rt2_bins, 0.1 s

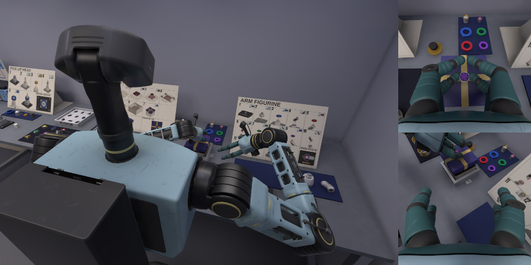R 480 -208 154, 41 64 -65, 84 -54 0, 112, tips 19 -66 131, 19 66 131, -19 66 131, -19 -66 131. L 581 -24 112, 76 -3 -65, -5 -100 0, 2, tips 19 11 129, 19 -7 127, -19 -16 130, -19 15 131. Base. Camera -228 -252 720, 79 22 -57, 27 -96 0

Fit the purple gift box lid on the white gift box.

0 128 128 128 128 128 128 1 128 128 128 128 128 128 128 128 128 128 128 128 128 128 126 127 127 130 251 128 128 128 128 128 128 128 128 128 128 128 128 128 128 128
